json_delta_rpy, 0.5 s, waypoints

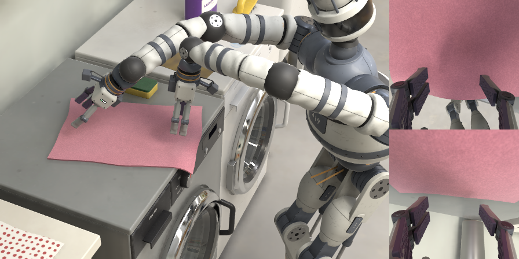R 699 -253 63, 59 -37 -72, 43 90 -10, 80. L 444 -126 60, 13 -4 -99, -43 -90 -2, 81. Camera 920 1227 1161, -28 -73 -62, -94 35 1

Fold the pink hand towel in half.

{"right": {"position": {"x": 1.4, "y": -3.6, "z": -37.7}, "rotation": {"roll": 1.1, "pitch": 1.2, "yaw": 0.8}}, "left": {"position": {"x": 1.1, "y": -6.9, "z": -38.6}, "rotation": {"roll": -0.4, "pitch": -2.0, "yaw": 0.6}}}
